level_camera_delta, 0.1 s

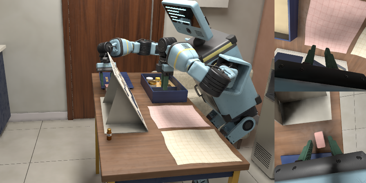R -155 530 1521, 10 94 -33, -96 0 -28, 46. L 153 448 1279, 0 100 0, 17 0 -98, 28. Base. Camera 589, 1 35 94, 100 -4 0

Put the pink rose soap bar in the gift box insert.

R501513495 L500500500 B500500500
